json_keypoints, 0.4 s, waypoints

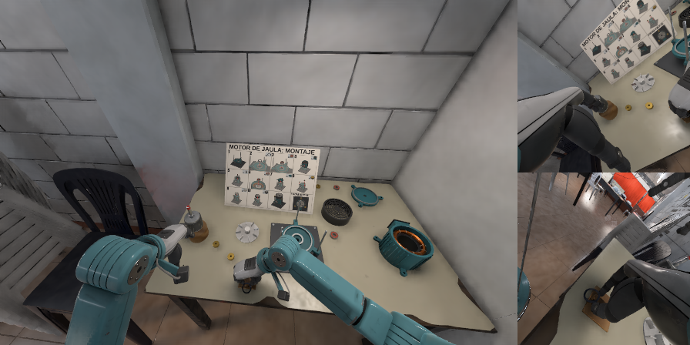R 351 26 790, 1 0 -100, 13 99 0, 7, tips 16 31 124, 15 63 125, 6 44 74. L 364 190 965, 0 0 -100, -100 0 0, 96, tips 15 12 123, 21 -106 124, 4 -106 125. Base. Camera 135 -3 1431, 77 -3 -63, -4 -100 0
{"right": {"points": [350.4, 26.1, 909.6, 349.3, 12.6, 789.5, 352.8, 39.8, 789.6], "thumb": [15.5, 30.8, 123.9], "index": [15.4, 62.9, 125.5], "middle": [6.3, 43.6, 74.0]}, "left": {"points": [363.9, 189.6, 1085.3, 305.8, 189.7, 965.3, 421.8, 189.6, 965.2], "thumb": [15.1, 12.0, 123.1], "index": [21.2, -105.7, 124.2], "middle": [4.1, -106.2, 125.3]}, "base": [0.0, 0.0, 0.000]}

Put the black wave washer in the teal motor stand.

{"right": {"points": [342.7, 26.8, 909.9, 341.7, 13.4, 789.9, 345.2, 40.8, 790.0], "thumb": [15.7, 30.7, 123.8], "index": [15.4, 63.7, 125.5], "middle": [6.3, 43.5, 74.0]}}
